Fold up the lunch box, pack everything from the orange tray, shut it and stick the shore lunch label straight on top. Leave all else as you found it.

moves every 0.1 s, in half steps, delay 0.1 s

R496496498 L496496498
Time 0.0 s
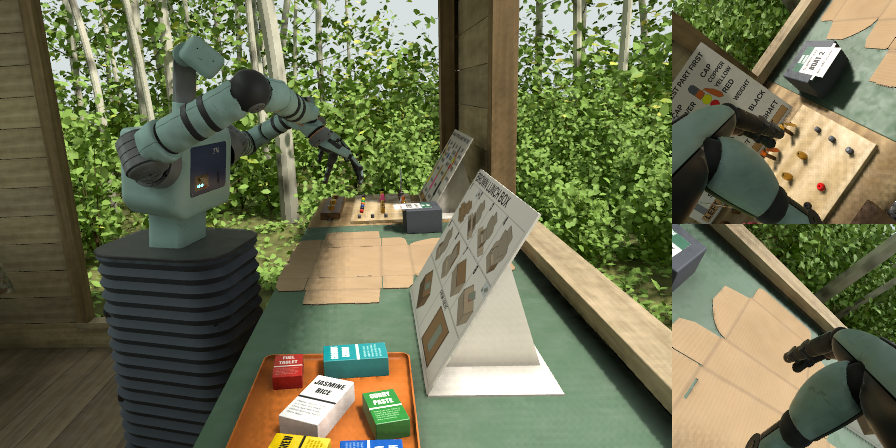C514 R501560611500600501596500471081t513490603i518589604m503589605e453497550 L494558713499600501404499529081t513510603i518411604m503411605e412541753

R496490498e496488507 L496490498e498488504
R496476498e485462514 L496476498e493466504
R496458498500500497500e478442518 L494460500500500497500e493450504
R494446500e475434518 L494448500e494440506
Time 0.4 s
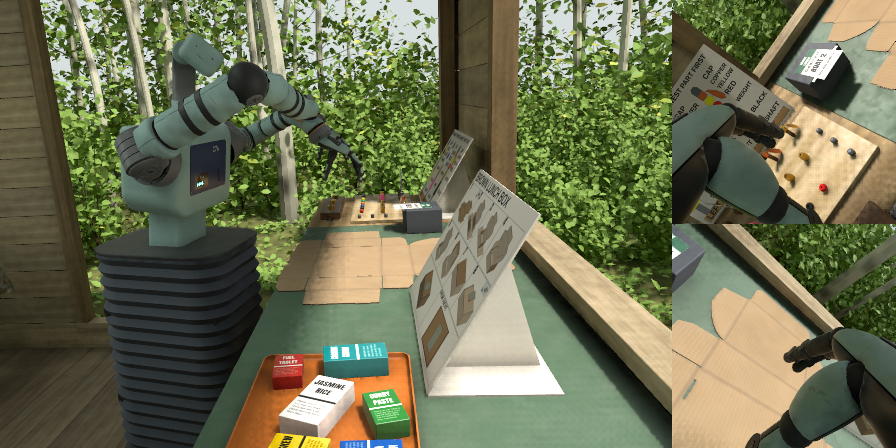C514 R501557611500600501596500471081t513490603i518589604m503589605e451492552 L494555713500600501404499529081t513510603i518411604m503411605e411537753

R494450500e480440516 L496450498e498440504
R497458497e484450515 L497456497e500446503
R500464497e488458514 L500462497e500454503
R501464499e490458512 L500464497e500458503
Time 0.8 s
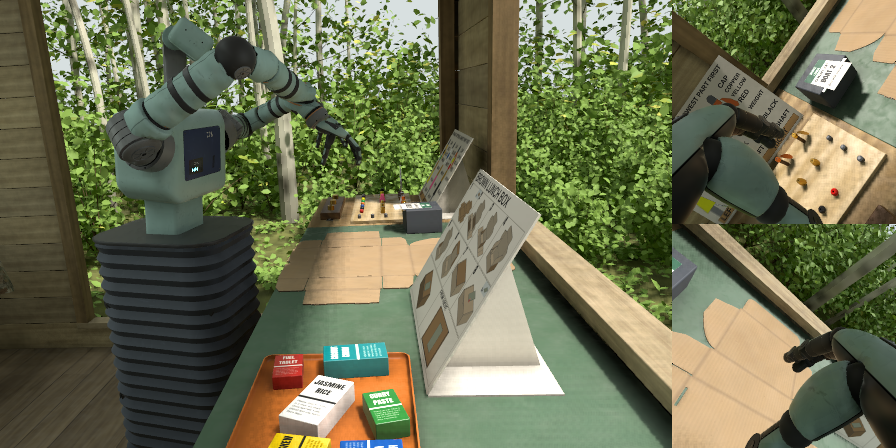C514 R501547611501600501596499471081t513490603i518589604m503589605e446479555 L493545713500600501404500529081t513510603i518411604m503411605e410525754

R500464497e488454514 L499460499e500452503
R497470497501500501500e490456515 L499466499500500500500e500454503
Re494470514 Le500470503
R499494499500500500500 L499494499500500500500
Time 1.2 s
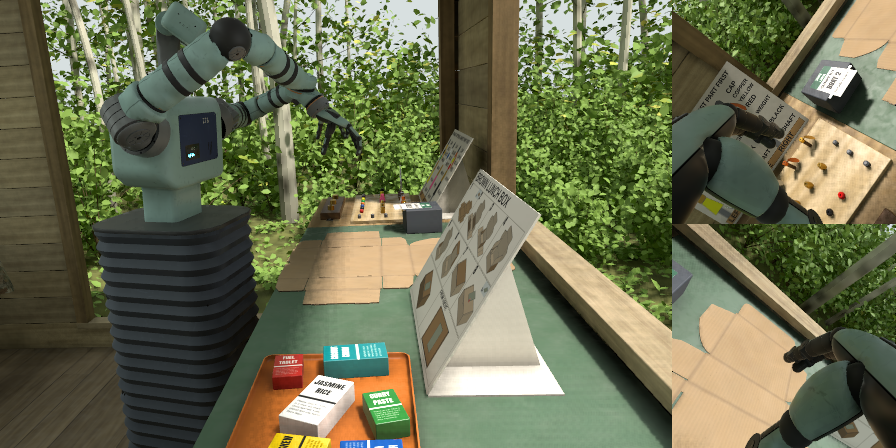C514 R501540611500600501596500471081t513490603i518589604m503589605e443469557 L494538713500600500404500529081t513510603i518411604m503411605e410515755

L499498499
hold
hold
hold
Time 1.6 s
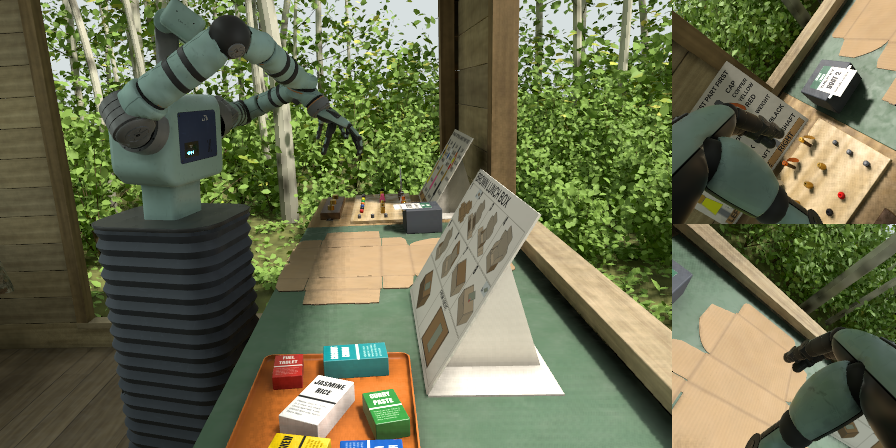C514 R502540611500600501596500471081t513490603i518589604m503589605e443467558 L494539713500600500404500529081t513510603i518411604m503411605e410513755

B501494507
B504482522
B507468540
B509458552
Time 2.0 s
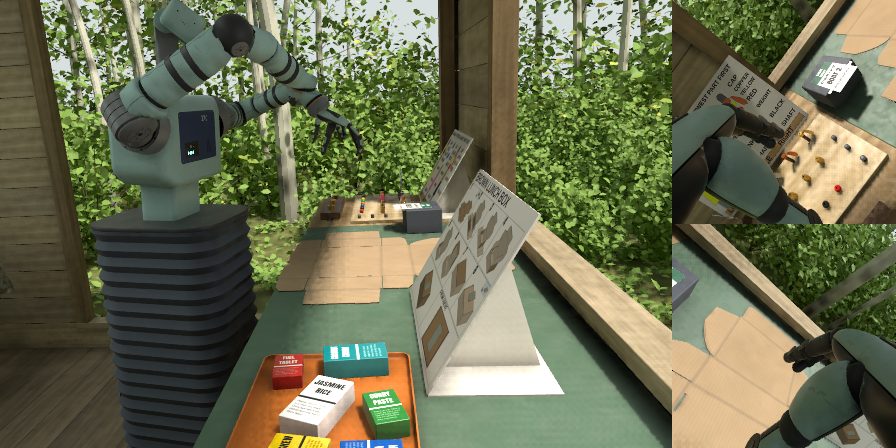C514 R501540613500600500597500478081t513490603i518589604m503589605e447467554 L487539714500600500403500522081t513510603i518411604m503411605e401513748

B510454556
B510457553
B508466541
R501500516 L502504517499500501500 B504481524
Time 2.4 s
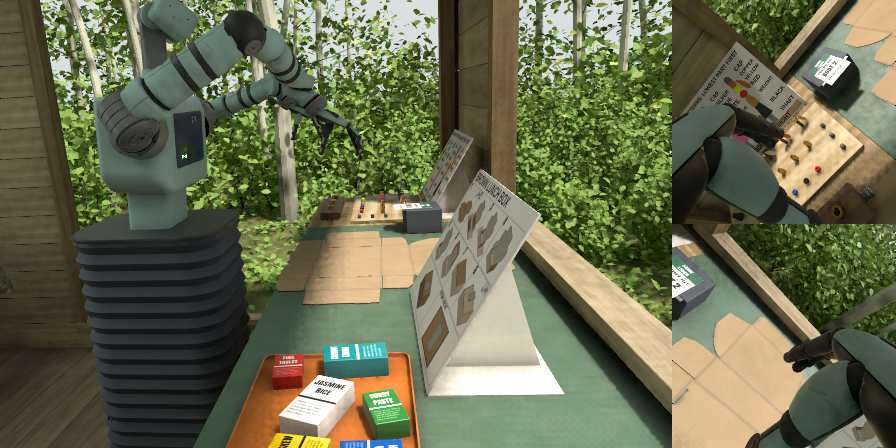C514 R501540608500600502600500491081t513490603i518589604m503589605e454467547 L472537706500600501400500508081t513510603i518411604m503411605e384513734

hold
hold
hold
hold
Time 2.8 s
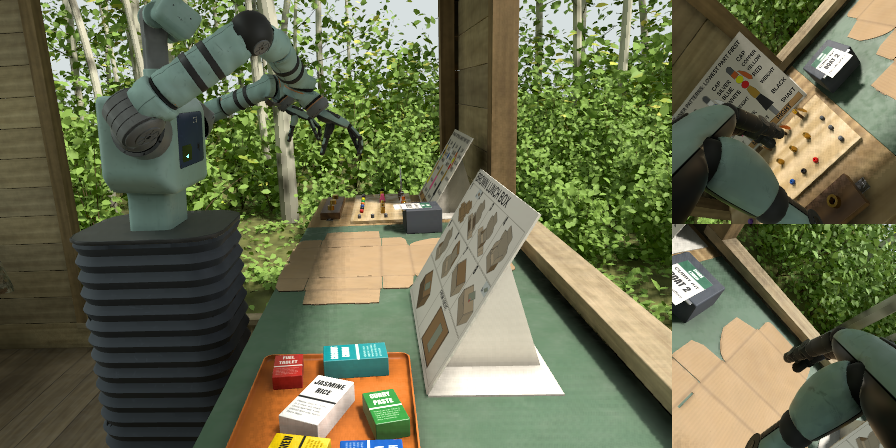C514 R501540611500600501600500494081t513490603i518589604m503589605e457467546 L470539709499600500400499506081t513510603i518411604m503411605e379513729

L498490483
hold
hold
hold
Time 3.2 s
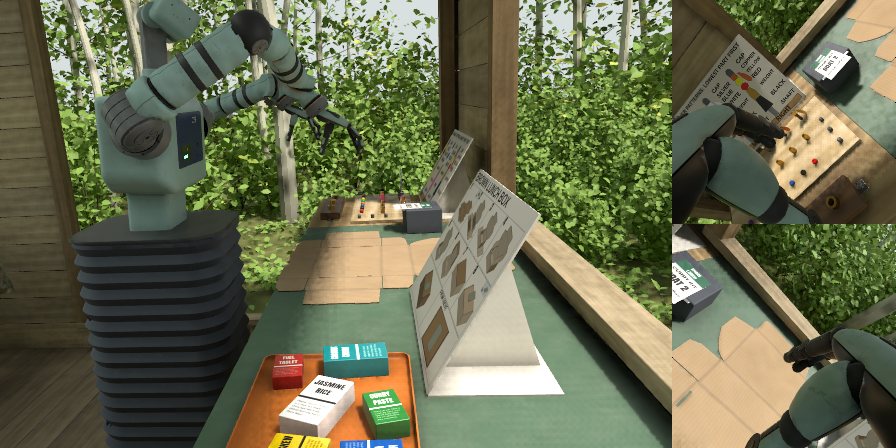C514 R501540609500600501600500494081t513490603i518589604m503589605e457467545 L470538707499600501400499506081t513510603i518411604m503411605e379513729

hold
R496496501
Lm500501500
Li498500500m500513500
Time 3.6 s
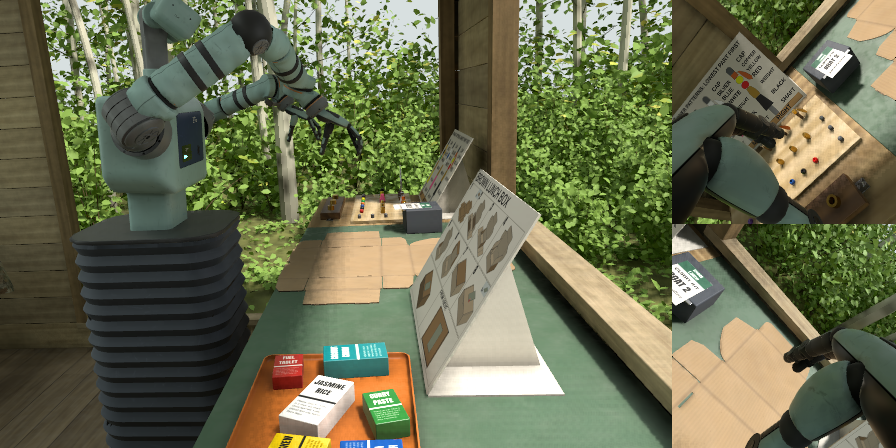C514 R501540611500600501600500494081t513490603i518589604m503589605e457467546 L470539708499600500400499506081t513510603i518411604m503411605e379513729

Li497500500m500540488
Li496500500m501546471
Li497500500m502535460
Lm502516469
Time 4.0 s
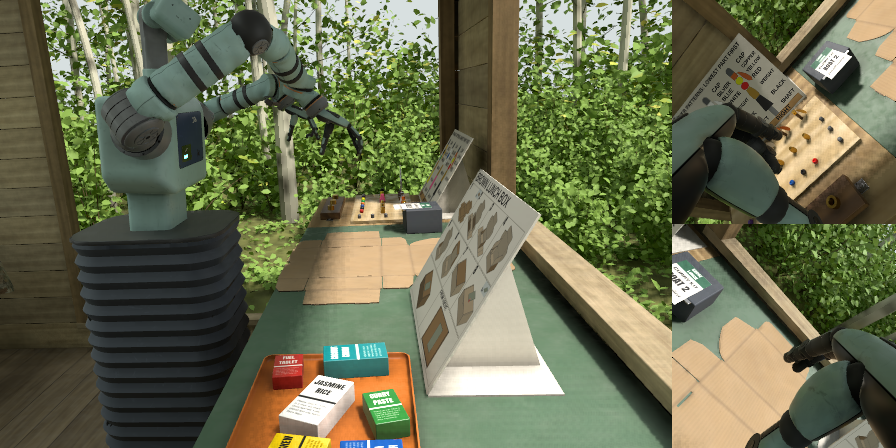C514 R501540610500600501600500494081t513490603i518589604m503589605e457467546 L470538708499600501400499506065t513510603i514411604m504455586e379513729

Li499500500
hold
R499498496
Rm500499500 Lm500500499
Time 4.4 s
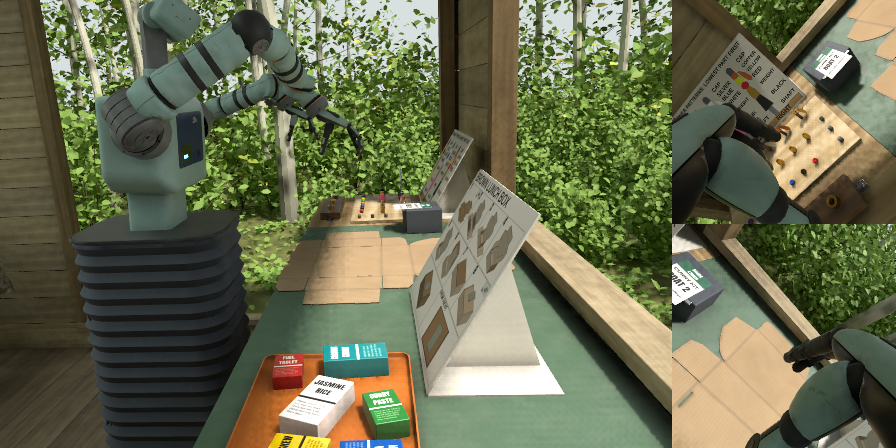C514 R501540610500600501600500494081t513490603i518589604m503589605e457467546 L470538708499600501400499506060t513510603i513411604m505464563e379513729

Ri498500500m500487500
Ri497500500m500460488
Ri496500500m501454471
Ri497500500m502465460
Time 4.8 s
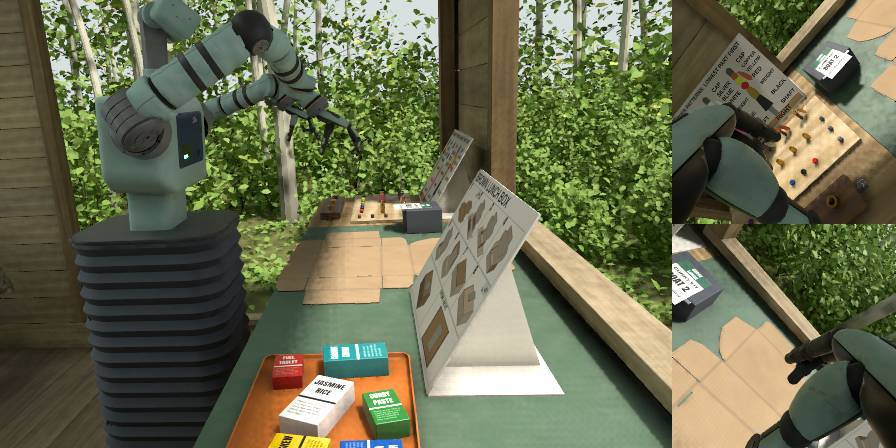C514 R501540610500600501600500494073t513490603i516589604m503562600e457467546 L470538708499600501400499506061t513511603i513411604m505464562e379513729

Rm502484469
R497496497i499500500
hold
hold
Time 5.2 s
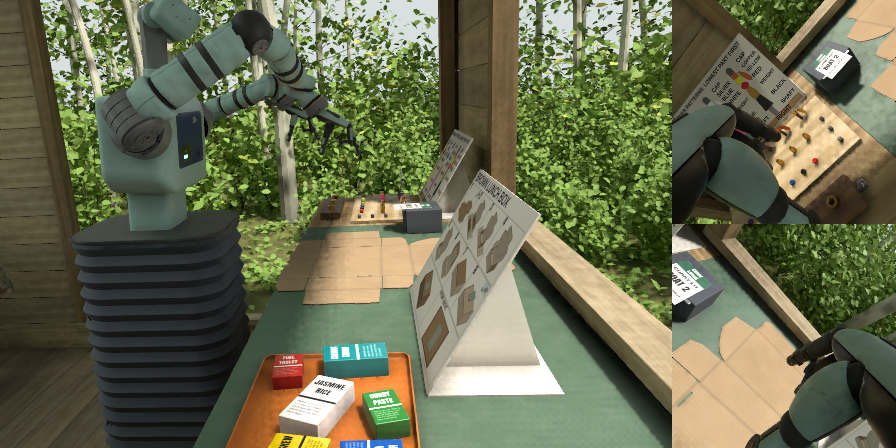C514 R501540610500600501600500494061t513490603i513589604m505537564e457467546 L470538708499600501400499506061t513511603i513411604m505464562e379513729

R496498498501500501500m500500499
R490504504506502506500
R478514512517504515500e509514495
R464522523528506526500e513520485
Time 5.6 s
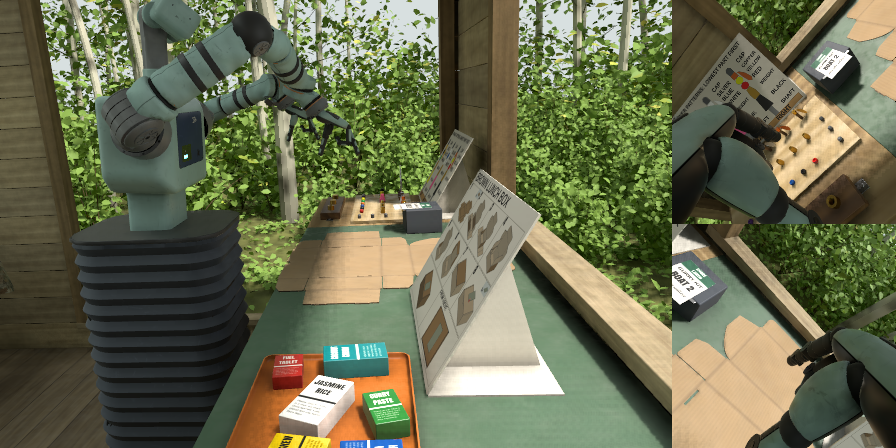C514 R500542611496600505600504493061t513489603i513589604m505536562e457468545 L470538708499600500400499506061t513511603i513411604m505464562e379513729

R448526533539510538500e519530479
R437522544548514548500e523540472
R426512553558522561500e526552464
R422492560569530573500e528562457
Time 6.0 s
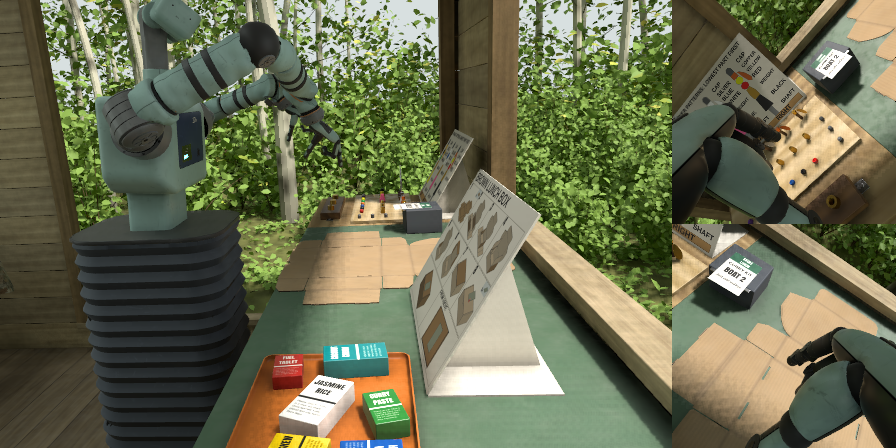C514 R486547622468588536592537491061t513489603i513589604m505536562e461474541 L470538708499600500400499506061t513511603i513411604m505464562e379513729

R428464560576538583500e527572450
R443434556578546594500e521578441
R471408542581556605500e519594438
R509390519583564614500e510596432
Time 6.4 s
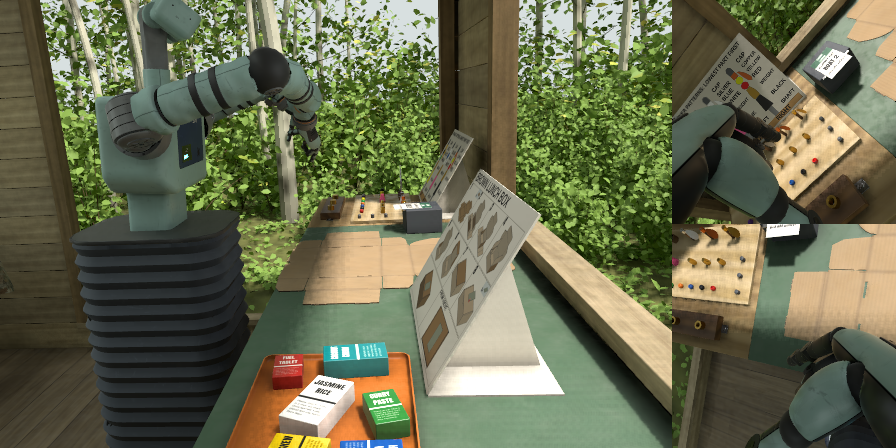C514 R470535639451524584548587503061t513489603i513589604m505536562e466488531 L470538708499600500400499506061t513511603i513411604m505464562e379513729

R551386487582568624500e502604432
R592396452580570631500e492610430
R624424416577574636500
R642468382571572639500
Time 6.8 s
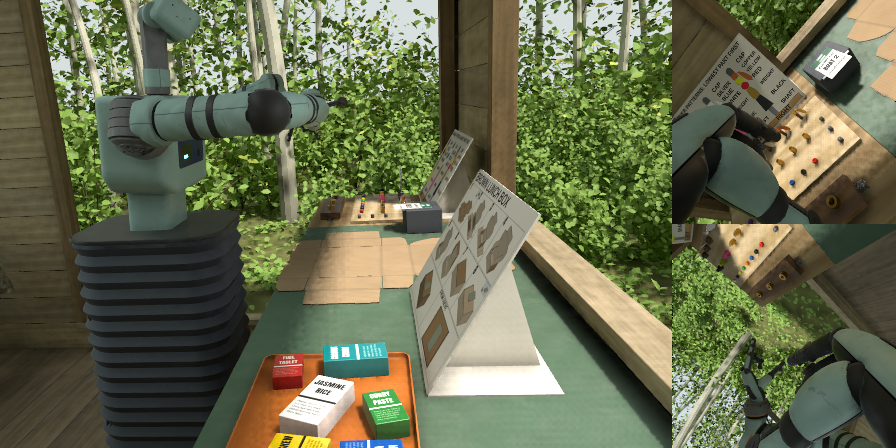C514 R487507635517450585475581553061t513489603i513589604m505536562e466507515 L470538708499600500400499506061t513511603i513411604m505464562e379513729

R643516354570570641500
R628560335566568639500e448602434
R597598329561566635500
R561628332556562629500e434582444
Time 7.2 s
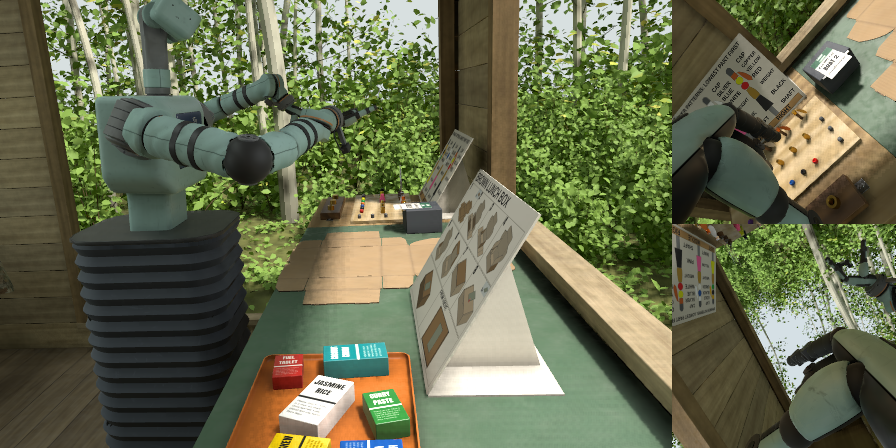C514 R522514601593484532468504595061t513489603i513589604m505536562e458528500 L470538708499600500400499506061t513511603i513411604m505464562e379513729

R523640344551558620500e429572449
R490640358546554613500e429560454
R467630377543550603500e432548460
R450612395537544592500e436536464
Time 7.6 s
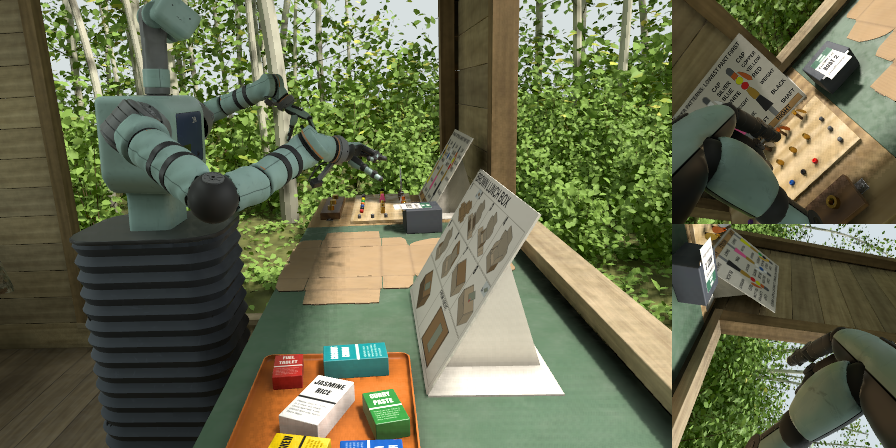C514 R525552563573568502533462587061t513489603i513589604m505536562e439545486 L470538708499600500400499506061t513511603i513411604m505464562e379513729

R439592412533538582500e443528469
R435574429526532571500e450520473
R439556445520526559500e458512479
R447540459516520546500e466508485
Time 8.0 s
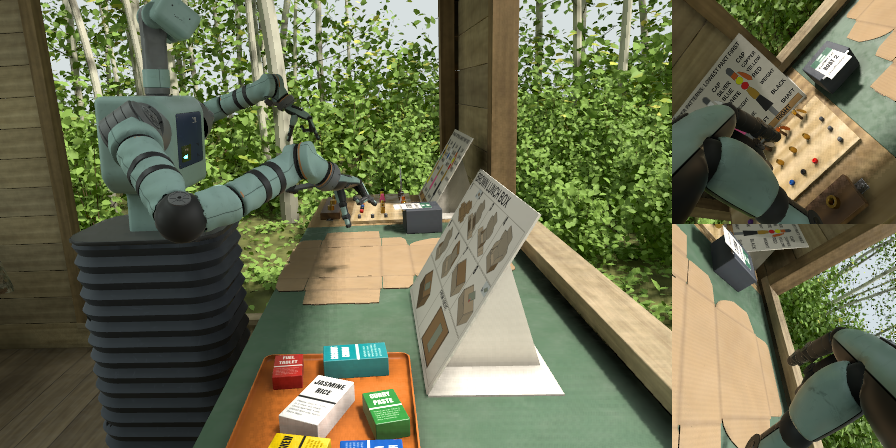C514 R510572547529595507570474567061t513489603i513589604m505536562e427550480 L470538708499600500400499506061t513511603i513411604m505464562e379513729

R458528471510516534500e475506488
R474514481506510521500e486502494
R487504493
hold
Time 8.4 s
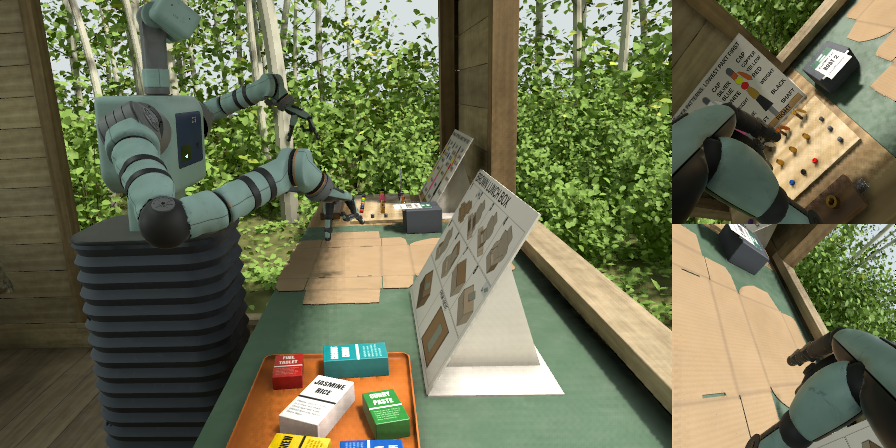C514 R503577543514598511579482559061t513489603i513589604m505536562e423551478 L470538708499600501400499506061t513511603i513411604m505464562e379513729

hold
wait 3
R497496497
R496494496
hold
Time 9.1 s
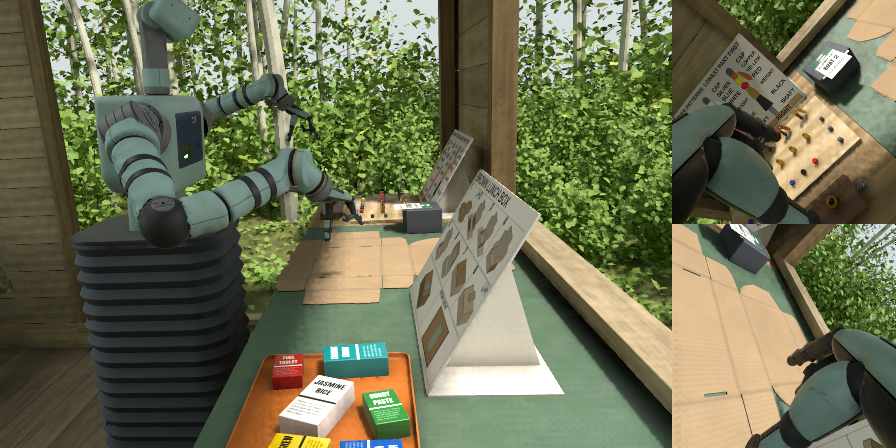C514 R503577543513598511578483560061t513489603i513589604m505536562e423551478 L470538708499600501400499506061t513511603i513411604m505464562e379513729

hold
hold
hold
Le504518502
Le513530502
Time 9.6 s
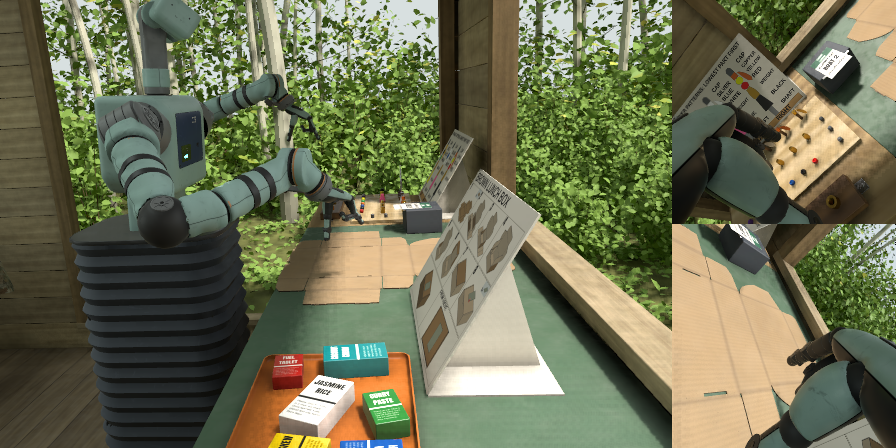C514 R503577543513598511578483560061t513489603i513589604m505536562e423551478 L470538708499600501400499506061t513511603i513411604m505464562e379513729

R501500499t500504501i500496501 L506504489500504500500t500496501i500504501e517526503
R509506495500496500500t500508501i500491500e503506500 L525524465497512497500t500492501i500509500e528516504
R517510492501494499500t500511496i500489495e504502504 L544540445497520494500t500489496i500511496
R521510491501494499500t500513490i500487488e505500509 L555546436497524494500t500487490i500513488
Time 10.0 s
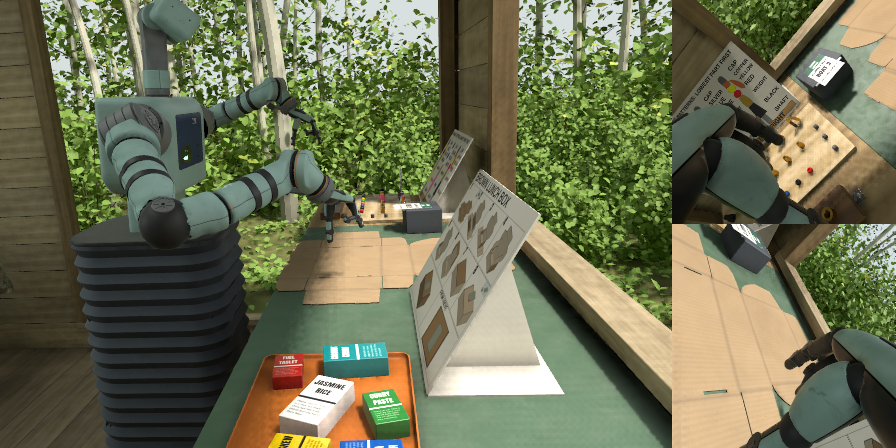C514 R504578542513598511577482561051t513495604i513581605m505536562e424552478 L474542703500600499401501512051t513505604i513418605m505464562e383518730

R520512492501494499500t500512487i500489488 L557550435496526493500t500488487i500511488
R520512492501494499500t500510490i500491492 L557550435495526491500t500490490i500509491
R521510494501494499500t500504495i500497497 L556550434495526491500t500495499i500503500e566486500
R521510494501494499500t500503498i500498499 L555548436495526491500t500502500i500499499e574492496
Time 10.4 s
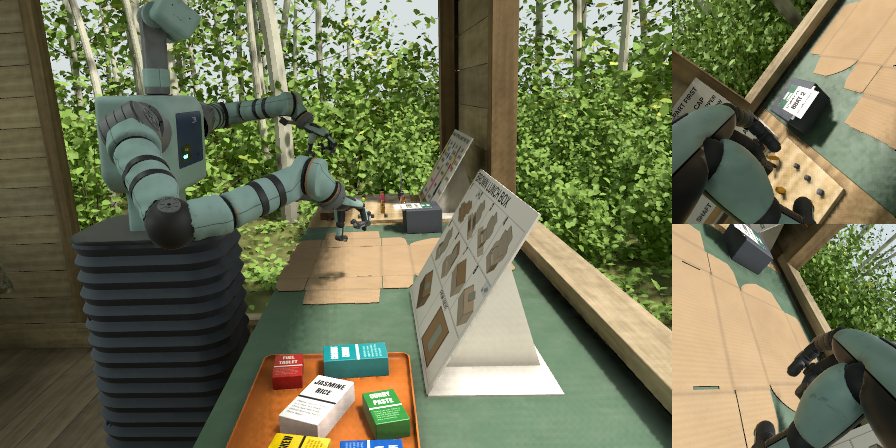C514 R510581541513598513574481564029t513510592i513567592m505536562e425552480 L488554688504600497405505531029t513490592i513433592m505464562e396514731

R520512492503494497500t500502499e504502504 L557548438495526491500t500498498i500501499e574528493
R520512492503492497500e510504510 L555548439495526491500t500499497e573574486
R521512494501492499500i500499500e514508515 L555550436495526491500t500497497e571598476
R523512492500494497500 L556550434495526491500t500500499e570598467
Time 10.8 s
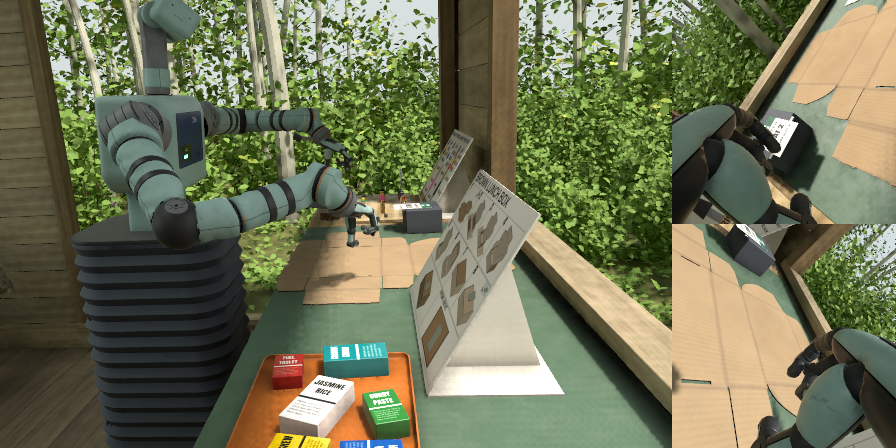C514 R516585540513598516570479569026t513513591i513566592m505536562e428553483 L502567673508599492414511551027t513488591i513434591m505464562e416525727

R520512489500494497500 L556550434496526490500t500499500e568590458
R520512489501494499500 L554550432497526491500e565580449
R521512491501494499500 L556550431496526493500t500499500
R520512492501494499500 L557550432496526493500
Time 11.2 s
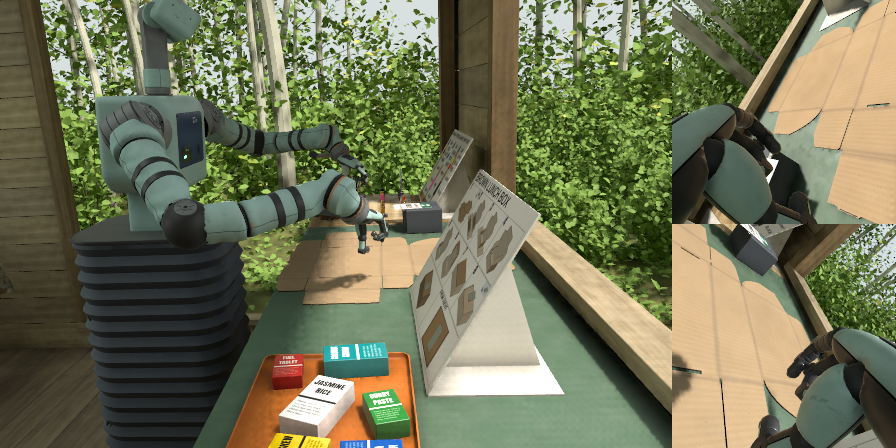C514 R520588538514598517567478571026t513513591i513566592m505536562e430554485 L514577660511599488425516565026t513488591i513434591m505464562e427539720

R520514492501494499500 L557550435496524493500
R520512492500494497500 L554546438497524491500
R517510495500494497500 L547540442497522491500
R514508495501496499500 L541536450496518493500
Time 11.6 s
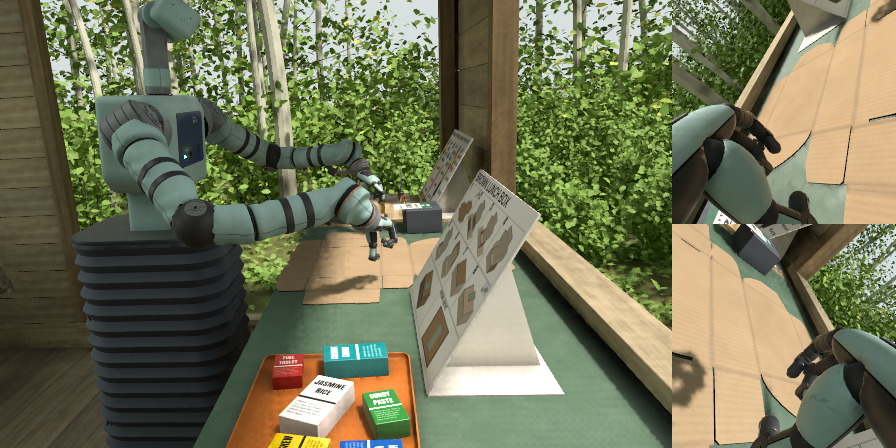C514 R526592536514597519562477575026t513513591i513566592m505536562e435555489 L527589644512598483441521578026t513487590i513434591m505464562e443552702

R510504496501498499500 L531528465497514494500
R504500499 L515514483
hold
hold
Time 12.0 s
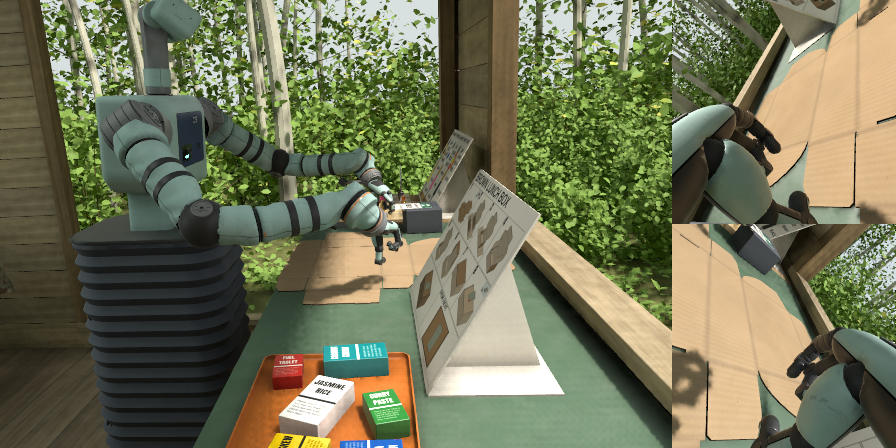C514 R528593536514597520561476575026t513513591i513566592m505536562e436555491 L532593639513597481447523581026t513487590i513434591m505464562e447554696

hold
hold
R499498499
L497494500
hold
